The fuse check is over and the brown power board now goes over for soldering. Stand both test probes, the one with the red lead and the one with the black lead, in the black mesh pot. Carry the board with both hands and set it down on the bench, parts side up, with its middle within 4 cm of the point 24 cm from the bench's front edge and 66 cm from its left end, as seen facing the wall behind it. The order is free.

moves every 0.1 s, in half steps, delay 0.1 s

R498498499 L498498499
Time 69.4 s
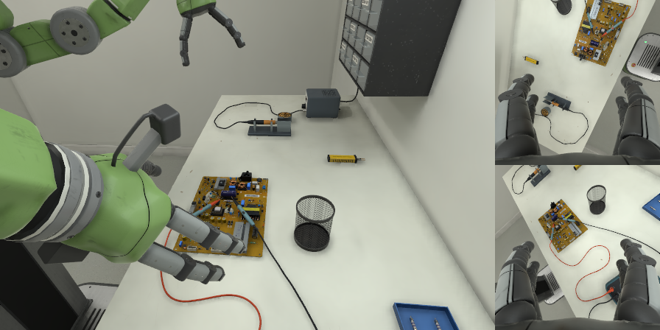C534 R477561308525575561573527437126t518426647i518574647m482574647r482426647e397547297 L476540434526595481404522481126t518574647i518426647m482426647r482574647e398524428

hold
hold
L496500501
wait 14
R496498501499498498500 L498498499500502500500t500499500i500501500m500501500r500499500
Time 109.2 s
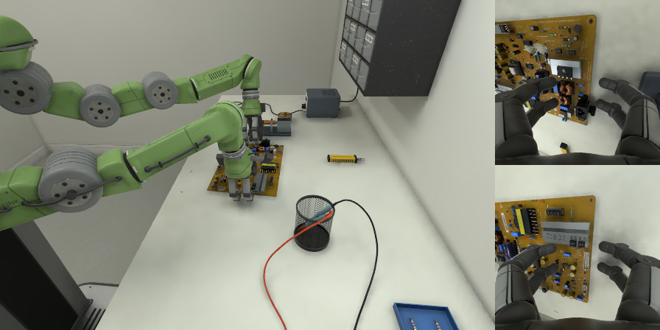C534 R494623403516594532486534407064t518461640i518540641m482542642r482459642e414576350 L500623465503594465521534592065t519542642i518460640m482460640r482540640e428569452

R441422504498500491500 L439420503498500493500t500499500r500501502
R433432508498500493500m500499500 L432432505498500493500t500498499
R442450506 L440448505
R461466505498500499500 L460464503498502499500
R481484501 L481482501
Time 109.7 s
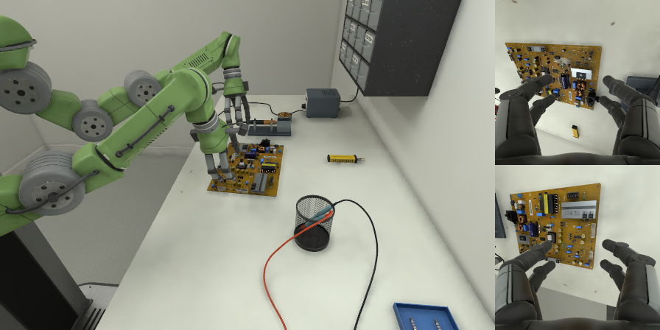C534 R480604404523592531488534407075t518454646i518546646m482546647r482454647e404578351 L486604466510593464523533592075t519546647i518455646m482455646r482545646e415566451

hold
hold
R496498499 L497498497500500500500
hold
hold
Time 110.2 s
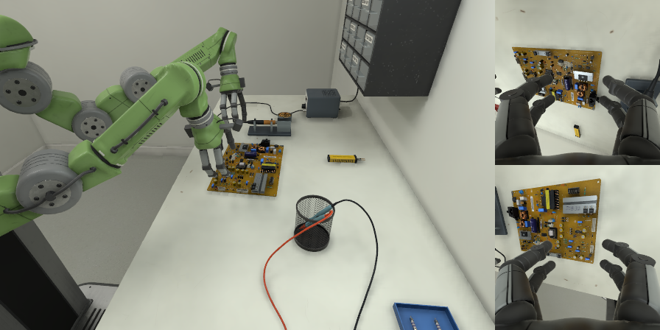C534 R479603404522593530488533406075t518454646i518546646m482545647r482454647e403577351 L485603466510593464523533591075t519546647i518455646m482455646r482545646e414565451

hold
hold
hold
hold
hold
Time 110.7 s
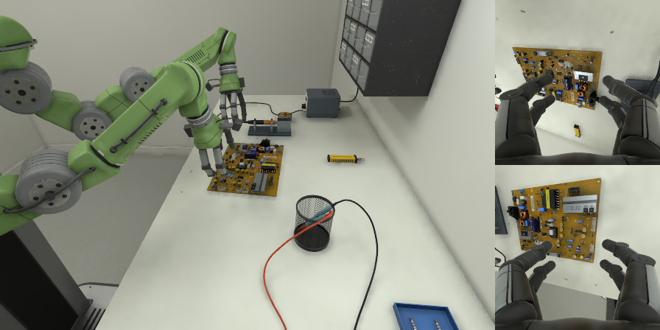C534 R479603404522593530488533406075t518454646i518546646m482545647r482454647e403577351 L485603466510593464523533591075t519546647i518455646m482455646r482545646e414565451

hold
hold
hold
hold
hold
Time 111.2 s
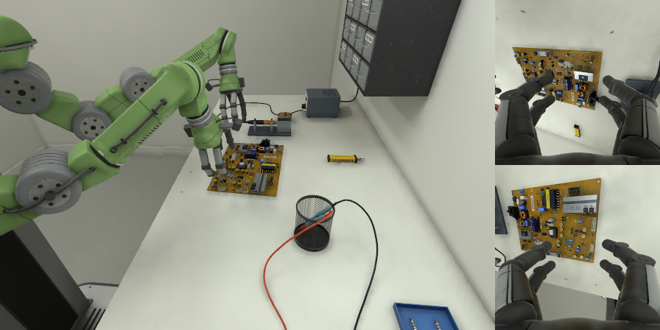C534 R479603404522593530488533406075t518454646i518546646m482545647r482454647e403577351 L485603466510593464523533591075t519546647i518455646m482455646r482545646e414565451

hold
hold
hold
hold
hold
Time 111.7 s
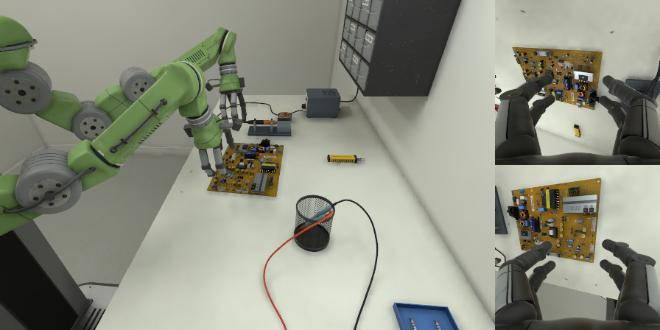C534 R479603404522593530488533406075t518454646i518546646m482545647r482454647e403577351 L485603466510593464523533591075t519546647i518455646m482455646r482545646e414565451

done
